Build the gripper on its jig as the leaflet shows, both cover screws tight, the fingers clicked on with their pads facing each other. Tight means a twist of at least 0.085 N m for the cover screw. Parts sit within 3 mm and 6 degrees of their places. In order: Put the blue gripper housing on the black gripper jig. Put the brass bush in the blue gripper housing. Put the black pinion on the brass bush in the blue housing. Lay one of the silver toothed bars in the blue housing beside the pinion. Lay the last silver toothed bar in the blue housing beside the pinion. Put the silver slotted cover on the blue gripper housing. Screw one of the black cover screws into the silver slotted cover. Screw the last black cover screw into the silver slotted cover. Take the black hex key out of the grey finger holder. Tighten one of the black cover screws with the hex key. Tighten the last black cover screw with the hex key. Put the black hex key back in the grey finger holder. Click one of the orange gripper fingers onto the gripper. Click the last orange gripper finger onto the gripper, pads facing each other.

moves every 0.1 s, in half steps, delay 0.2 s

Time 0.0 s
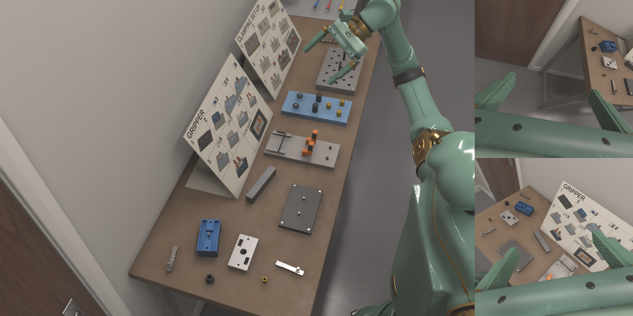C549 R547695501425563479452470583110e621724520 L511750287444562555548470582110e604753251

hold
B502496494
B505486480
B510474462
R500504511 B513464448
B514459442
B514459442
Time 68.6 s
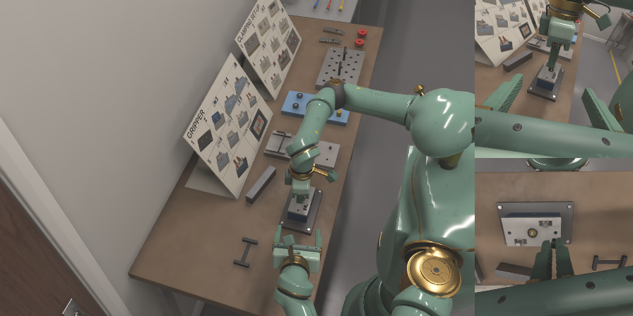C549 R533776445500600500489500401008e565730510 L530754409515534593599500484089e544721291

R500510500
hold
hold
hold
R501506501
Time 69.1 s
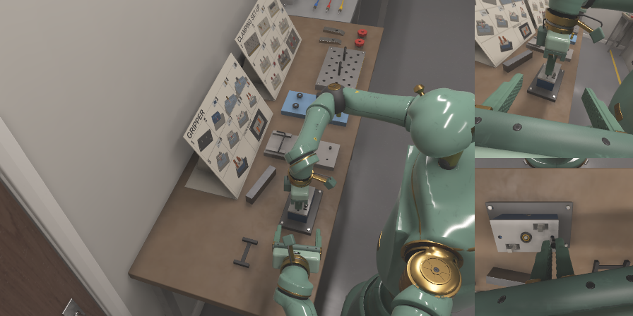C549 R533779445500600500489500401008e565732510 L530754409515534593599500484089e544721291

R501512504
R501516504
R501516501
R500514500
R500510500
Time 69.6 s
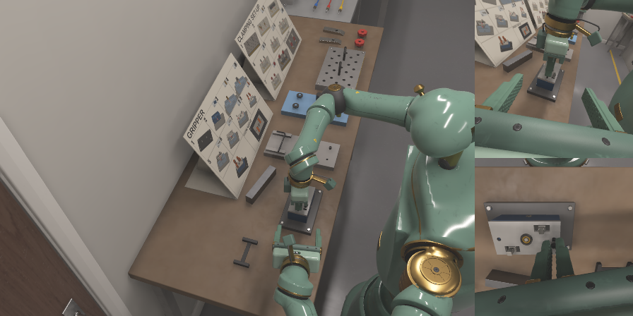C549 R533782445500600500489500401008e565734510 L530754409515534593599500484089e544721291

R500506500
hold
hold
hold
R501504499
R503508500500508500500
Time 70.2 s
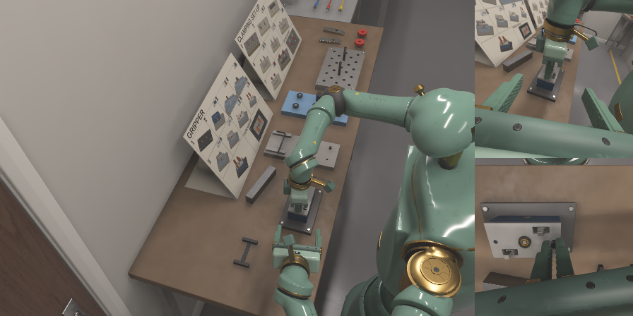C549 R533784445500600500489500401008e566734510 L530754409515534593599500484089e544721291

R501506501500546500500
R501504501499588499500
R501504501499610499500e504518499
R501504501500614500500e503506500
R501504501500616500500e501500501
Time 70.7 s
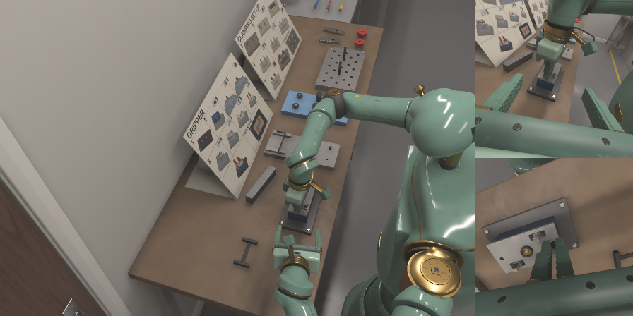C549 R533785445500600500439500420008e566738510 L530754409515534593599500484089e544721291

R501504501499616499500e501500501
R501504501499614499500e501502501
R501504501500614500500e500502500
R501504501500616500500e500504500
R501504501499614499500e501502501
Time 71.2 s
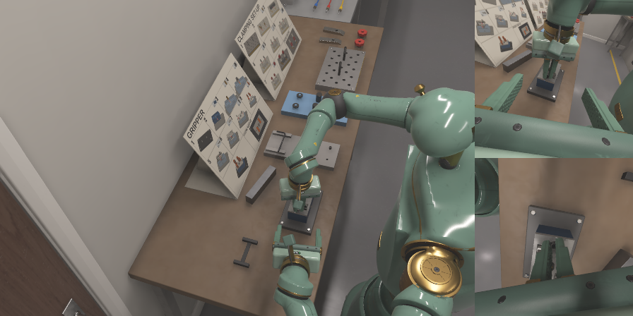C549 R533785445500600500401500514008e566737510 L530754409515534593599500484089e544721291

R501504501499616499500e500500500
R503504503501614499500
R503504503501614499500e501506499
R501504501499614499500e500498500
R501504501499614499500e500496500
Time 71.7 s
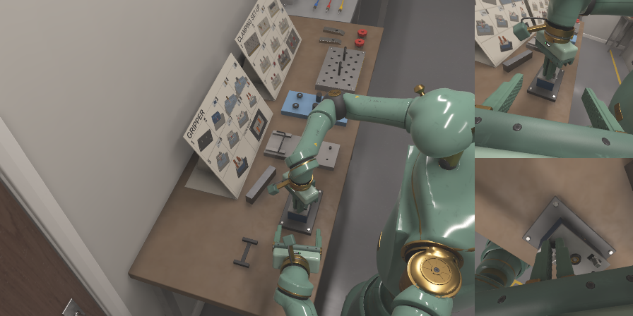C549 R533785445499600500463500593008e566738510 L530754409515534593599500484089e544721291

R501504501500616497500e500500500
R501504501500616497500e500502500
R501504501500614500500e500502500
R503504500500616500500e500504500
R503504500499616499500e501504499
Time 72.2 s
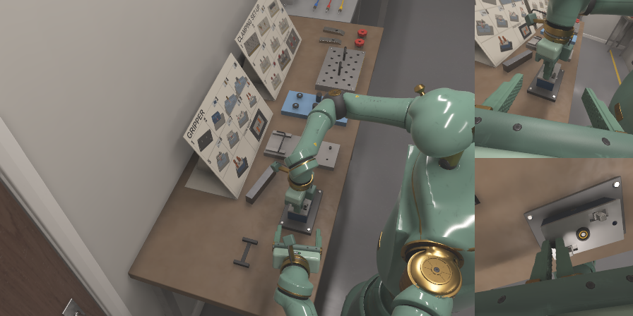C549 R533785445500600500563500578008e566738510 L530754409515534593599500484089e544721291

R503504500500614497500e500500500
R503504500500614497500e501504499
R503504500499616499500e501508499
R501504501499614499500
R501504501499614499500
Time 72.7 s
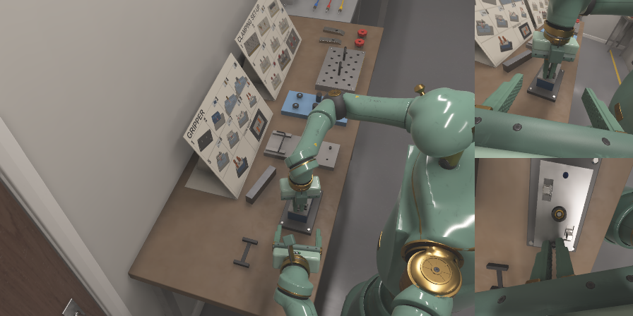C549 R533785445500600500599500483008e566738509 L530754409515534593599500484089e544721291

R501504501499608499500
R501504501499570499500
hold
R501504501500506500500
hold
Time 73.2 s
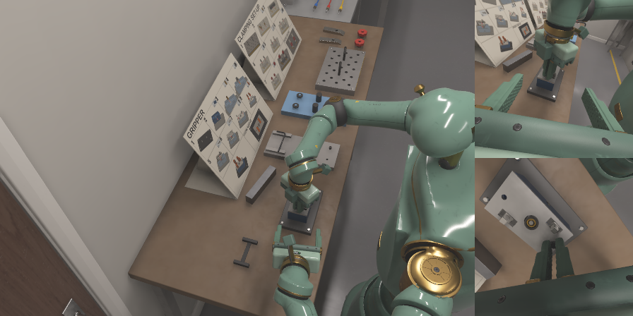C549 R533785445500600500563500423008e567744508 L530754409515534593599500484089e544721291

hold
R501504501501500499514
R501504501501500499506
hold
hold
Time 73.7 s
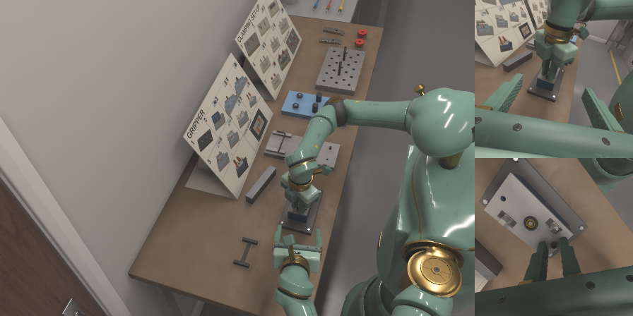C549 R533786445500600500563500422014e567744508 L530754409515534593599500484089e544721291

R501496499500494500500
R501486499500470500500
R501476501500442500500
R501478501500414500500
R500484500500394500500
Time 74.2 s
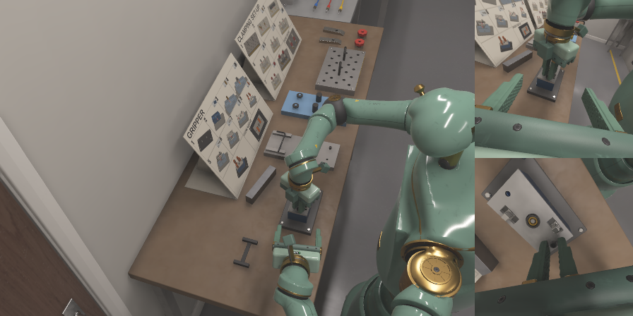C549 R533783445500600500578500438014e566740509 L530754409515534593599500484089e544721291

R500492500500386500500
R501498499500384500500
R501500499500382500500
R501498499499384501500
R500498500499384501500e499474504
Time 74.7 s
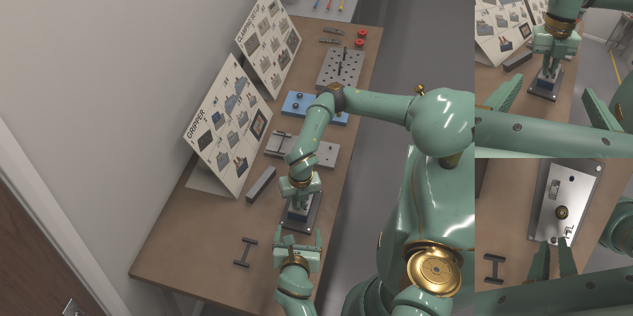C549 R533781445500600500593499536014e565729510 L530754409515534593599500484089e544721291

R501498501500384500500
R501498501501382501500
R501498499501382501500
R501500499500382500500
R501500499500382500500
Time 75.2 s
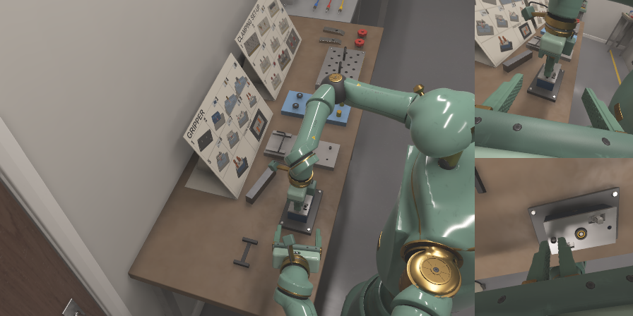C549 R533781445500600501511499599014e564721511 L530754409515534593599500484089e544721291

R500498500500382500500
R500498500500384500500
R501498499499384501500
R501500499499384501500
R501500501500384500500
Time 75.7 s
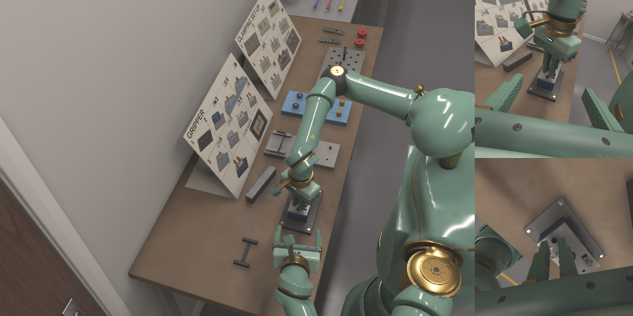C549 R533781445500600500417500556014e564713510 L530754409515534593599500484089e544721291

R500498500501384501500
R501498499500382500500
R501498499500382500500
R500500500500384500500
R501500501500382500508
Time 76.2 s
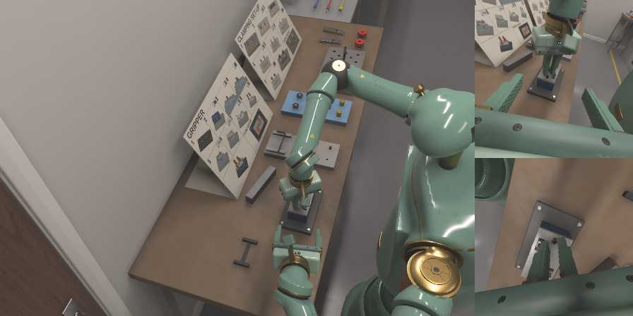C549 R533781445500600500412500452014e564707508 L530754409515534593599500484089e544721291

R500498500501384501500
R501498499501386501500
R501502499500392500500
R501508501500408500500
R501516501500444500500
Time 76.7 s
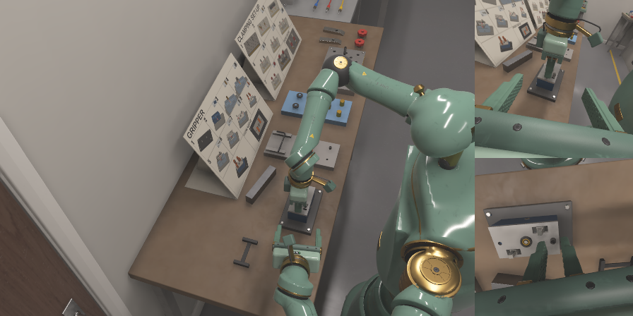C549 R533781445500600500499500400022e564702506 L530754409515534593599500484089e544721291

R501518499
R501514499
R500506500500500500478
R500502500
hold
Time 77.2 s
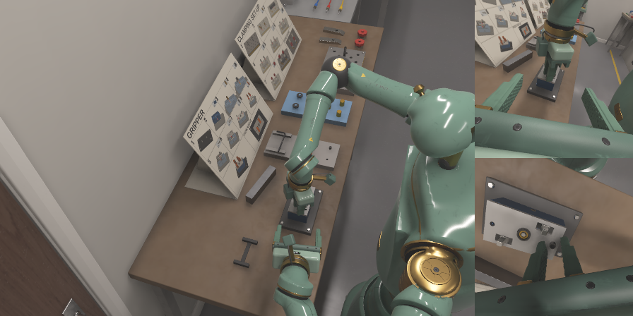C549 R533785445500600500524500403020e563703506 L530754409515534593599500484089e544721291

hold
R501500499500508500500
R501500499500548500500e500514506
R501500499500588500500
R501500499499608499500
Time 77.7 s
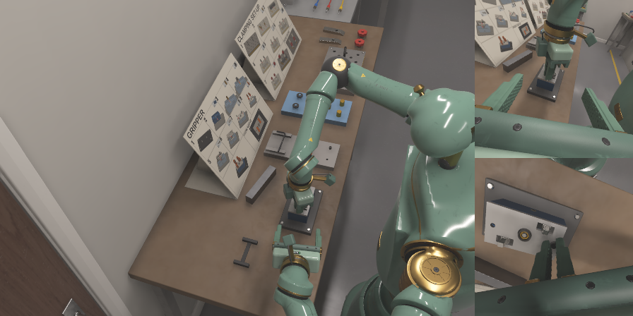C549 R533785445500600500510500401009e563704506 L530754409515534593599500484089e544721291

R501500499497612500500
R501500499500614500500
R500500500500614500500
R501500501497612500500
R501500501497612500500
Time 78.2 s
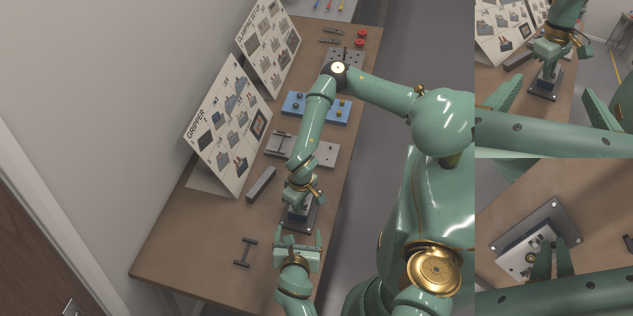C549 R533785445500600501420500440009e563709508 L530754409515534593599500484089e544721291

R501500501500612500500
R501500501500612500500e501530507
R501500501499612499500
R501500501499612499500
R501500501500612500500
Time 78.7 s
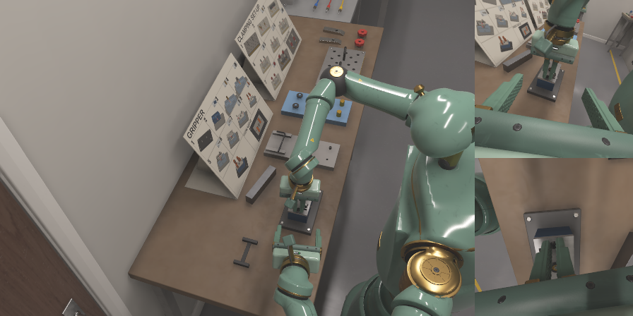C549 R533785445500600500408500539009e564716510 L530754409515534593599500484089e544721291

R503500500500610500500
R503500500499612499500
R503500500499612499500
R500500500499612499500
R500500500499610499500
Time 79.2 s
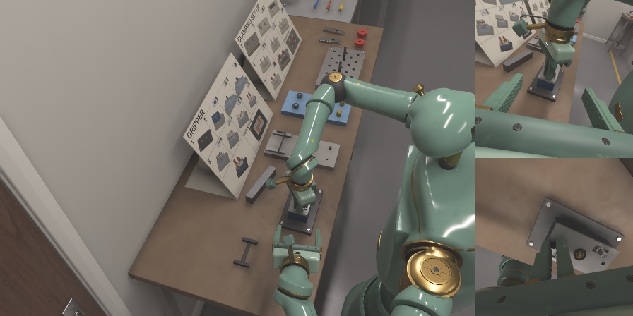C549 R533785445500600500488500599009e564723511 L530754409515534593599500484089e544721291

R501500501500610500500
R501500501500612500500e504538499
R501500501499612499500
R501500501499612499500
R501500501499612499500
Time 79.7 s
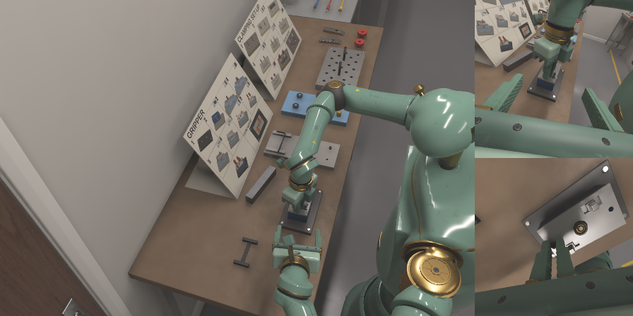C549 R533785445500600500579500561009e565732511 L530754409515534593599500484089e544721291

R501500501501612499500
R503500500501612499500e503522494
R503502500499612499500
R501502501499610499500
R501502501499604499500
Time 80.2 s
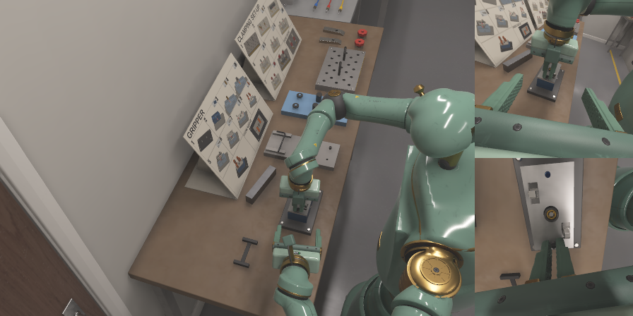C549 R533785445500600500592500462009e567740509 L530754409515534593599500484089e544721291

R501502501500566500500
hold
hold
hold
R501502501500498500514
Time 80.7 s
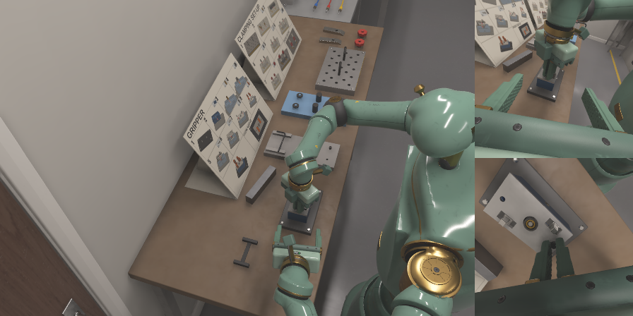C549 R533785445500600500562500422009e567744508 L530754409515534593599500484089e544721291

R501502501500498500505
hold
hold
R501492499500484500500
R501480499500456500500
R500478500500426500500
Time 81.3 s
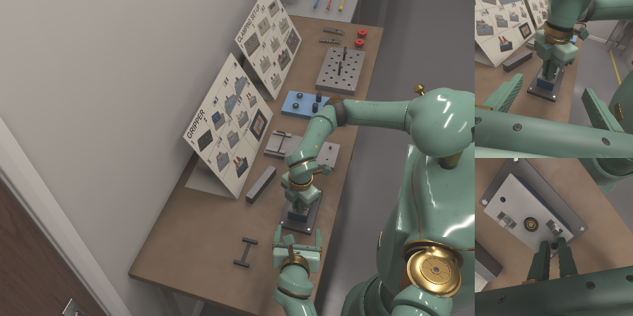C549 R533785445500600500564500423014e567743508 L530754409515534593599500484089e544721291

R500482500501402501500
R501490499501388501500
R501494499500384500500
R500498500500384500500
R500498500500384500500
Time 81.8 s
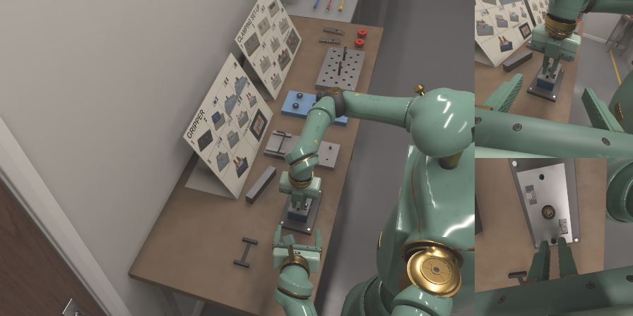C549 R533781445500600500600500494014e565733510 L530754409515534593599500484089e544721291

R501498499500382500500
R501498499501384501500
R500498500501384501500
R500498500500382500500
R501498499500384500500
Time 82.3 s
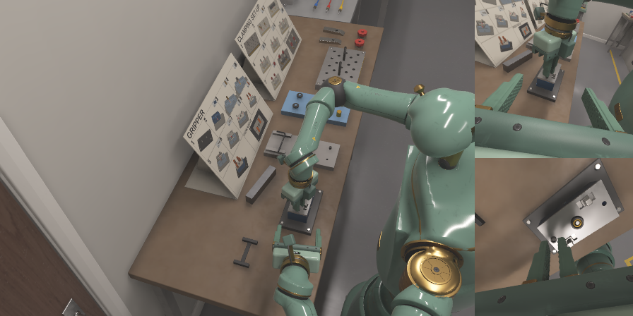C549 R533781445500600501552499586014e564723511 L530754409515534593599500484089e544721291

R503500500499382501500
R503500500499384501500
R500498500500386500500
R500498500500382500500
R501498499500382500500
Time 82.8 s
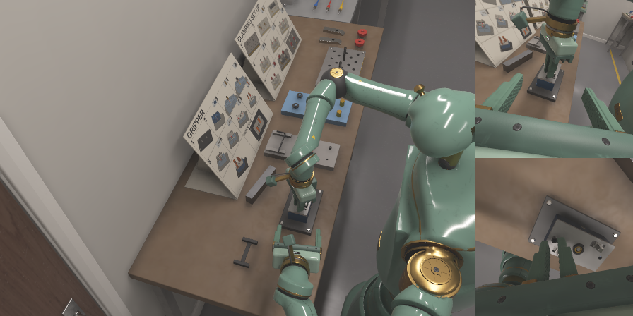C549 R534782445500600500448500586014e564715510 L530754409515534593599500484089e544721291

R501498499501382501500
R500498500501384501500
R500500500500384500500e501486499
R500500500500382500500
R503500500500384500500
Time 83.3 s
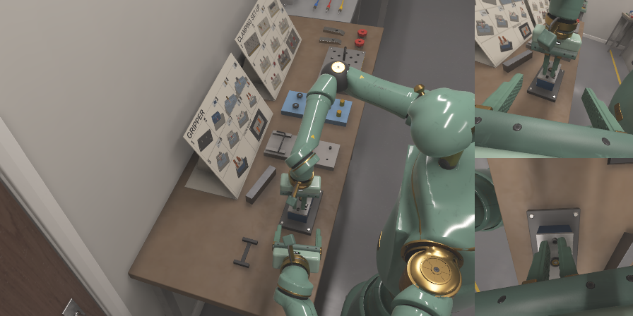C549 R533781445500600500400500494014e564708509 L530754409515534593599500484089e544721291

R503498500500384500500
R501498499500384500509
R500498500500382500500
R500502500501388501500
R500504500501396501500
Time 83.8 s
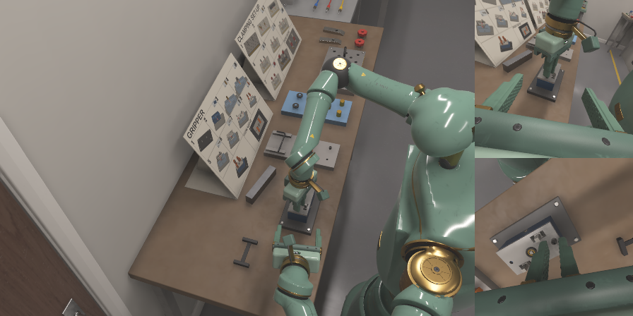C549 R533781445500600500459500409023e564703507 L530754409515534593599500484089e544720291

R500510500500424500500
R500518500500464500500
R503518500
R503510500
R500504500500502500478
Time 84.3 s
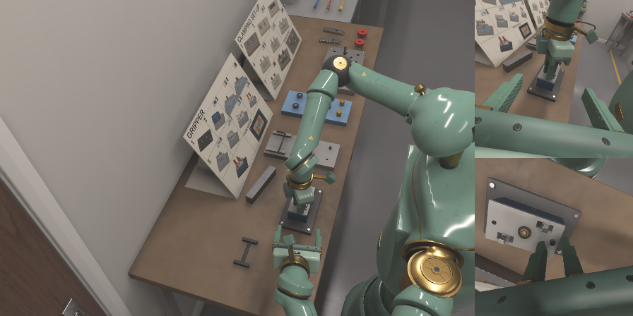C549 R533784445500600500524500403023e563703506 L530754409515534593599500484089e544720291

R500500500
hold
hold
R501498499500524500500
R501498499500568500500
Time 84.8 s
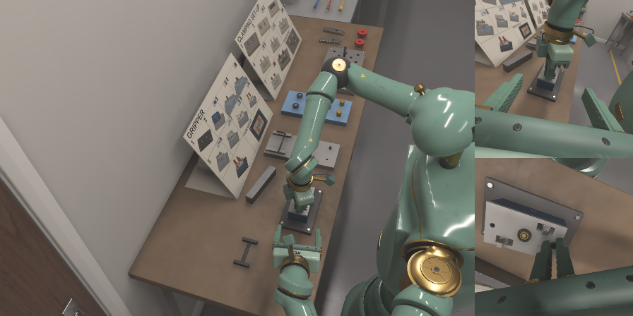C549 R533785445500600500523500403009e563703506 L530754409515534593599500484089e544720291

R501498499500600500500
R501498499497612500500
R500498500497612500500
R500498500499612499500
R500498500500612500500e501524510
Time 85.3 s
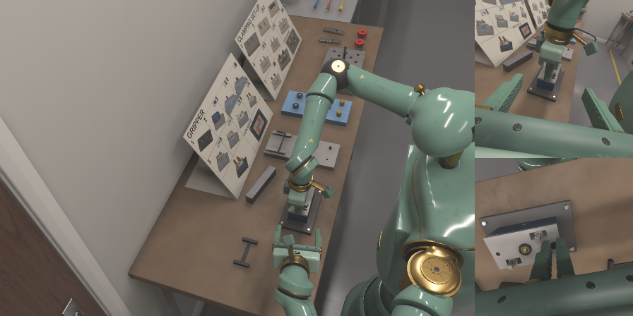C549 R533785445500600500451500413009e563707507 L530754409515534593599500484089e544720291

R500498500500612500500
R503498500500612500500
R503498500500612500500
R503498500500614500500
R501498501499612499500
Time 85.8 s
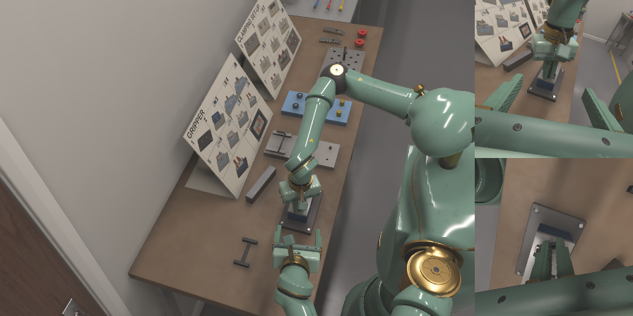C549 R533786445500600500400500498009e563713509 L530754409515534593599500484089e544721291

R501498501497612500500
R501498501500612500500
R503498500500612500500
R501498499500610500500e503534503
R501498499499612499500
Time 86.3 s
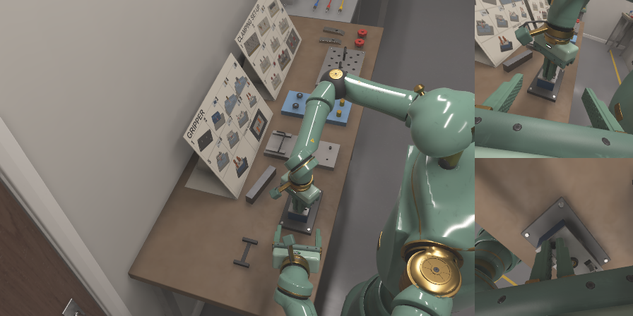C549 R533786445500600500448500586009e564720510 L530754409515534593599500484089e544721291

R501498501499612499500
R501500501499612499500
R501500501500614500500
R503500500500612500500
R503500500499612499500
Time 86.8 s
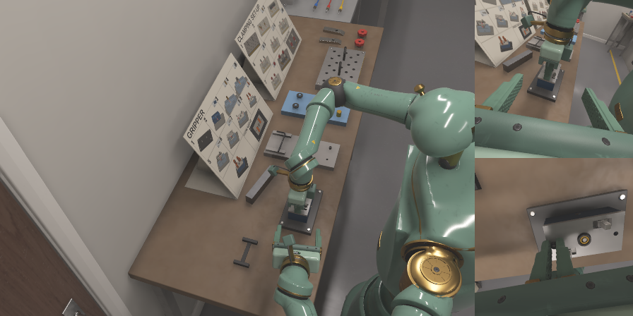C549 R533786445500600500548500588009e565729511 L530754409515534593599500484089e544721291

R500500500499612499500
R500500500499610499500
R500500500500612500500
R503500500500612500500e503524494
R503500500499612499500
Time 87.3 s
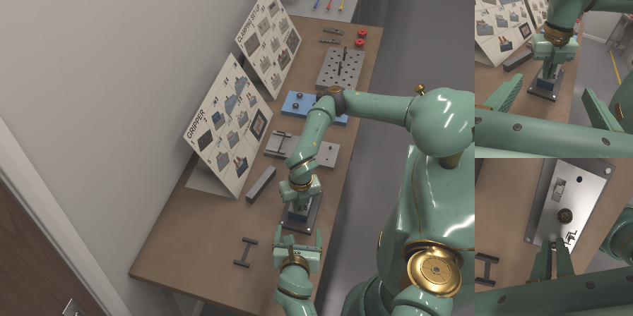C549 R533786445500600500600500502009e566737510 L530754409515534593599500484089e544721291

R503500500499610499500
R503500500499586499500
R501500501499544499500
hold
hold
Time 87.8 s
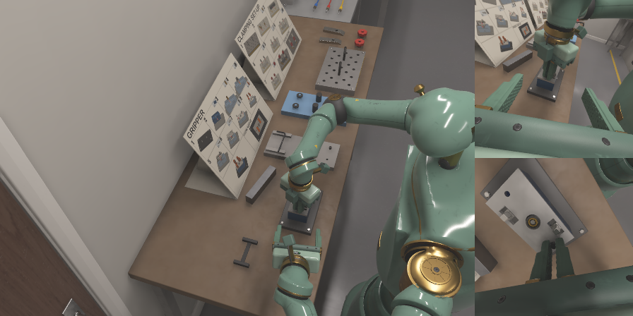C549 R533785445500600500564500423008e567743508 L530754409515534593599500484089e544721291

R500500500500498500515
R500500500501498501506
R501500501501494501500
R501488499500472500500
R501478499500442500500
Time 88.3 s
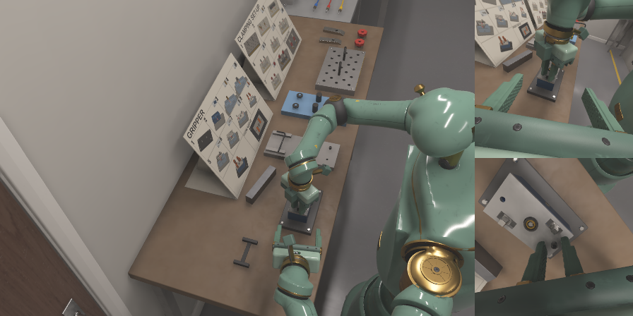C549 R533786445500600500563500422014e567743509 L530754409515534593599500484089e544721291

R501478499500412500500
R503486500500394500500
R500492500501384501500
R500496500501382501500
R500498500500382500500
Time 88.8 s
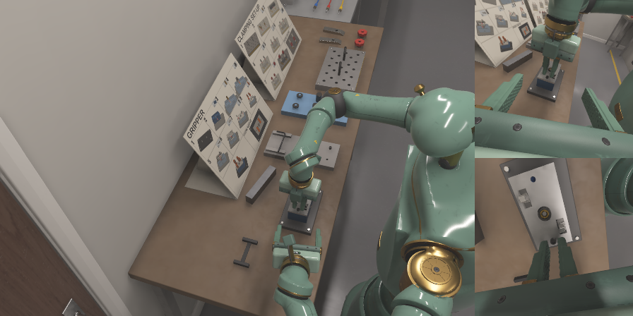C549 R534782445500600500598500482014e565733510 L530754409515534593599500484089e544721291

R500498500500384500500
R500498500500384500500
R501498499500384500500
R501498499500384500500
R501500499499384501500
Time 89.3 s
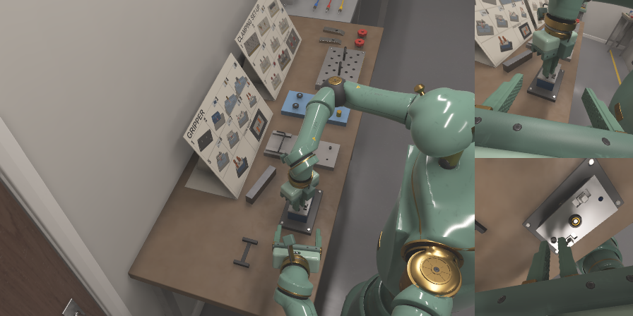C549 R533782445501600500561499579014e564723511 L530754409515534593599500484089e544721291

R501500499499382501500
R501498501501382501500
R501498501501384501500
R501498499500384500500
R501498499500384500500
